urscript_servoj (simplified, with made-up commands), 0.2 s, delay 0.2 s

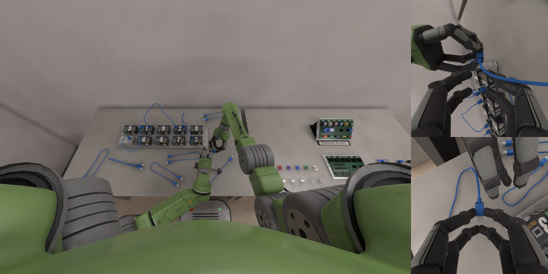R joints -8 6 60 13 65 -129 -4, 447 -65 88, -43 25 -87, 51 86 -1, 8, tips 18 -11 145, 18 13 145, -18 4 146, -18 -6 145. L joints -59 -39 33 90 -43 -65 83, 411 -4 116, 88 -8 -47, -43 25 -86, 27, tips 18 21 147, 18 -21 147, -18 -22 147, -18 21 147. Torso joints 817. Base. Head 0 60. Camera 99 0 846, 49 0 -87, 0 -100 0
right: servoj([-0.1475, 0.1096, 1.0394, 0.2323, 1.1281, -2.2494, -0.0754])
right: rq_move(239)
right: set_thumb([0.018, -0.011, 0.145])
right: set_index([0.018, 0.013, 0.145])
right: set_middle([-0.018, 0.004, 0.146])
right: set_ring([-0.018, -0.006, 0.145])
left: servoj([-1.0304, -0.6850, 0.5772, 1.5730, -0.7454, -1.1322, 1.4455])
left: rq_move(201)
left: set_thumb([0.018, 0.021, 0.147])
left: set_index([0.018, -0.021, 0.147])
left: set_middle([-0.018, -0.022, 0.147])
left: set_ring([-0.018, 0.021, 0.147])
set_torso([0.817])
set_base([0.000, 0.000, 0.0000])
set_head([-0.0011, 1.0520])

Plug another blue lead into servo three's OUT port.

right: rq_move(255)
right: set_thumb([0.018, 0.017, 0.127])
right: set_index([0.018, -0.027, 0.118])
right: set_middle([-0.018, -0.036, 0.114])
right: set_ring([-0.018, 0.033, 0.115])
left: servoj([-1.0461, -0.5874, 0.5568, 1.4831, -0.7537, -1.1409, 1.4710])
left: set_thumb([0.018, 0.021, 0.146])
left: set_index([0.018, -0.022, 0.147])
set_base([0.000, 0.000, -0.0002])
set_head([-0.0032, 1.0525])
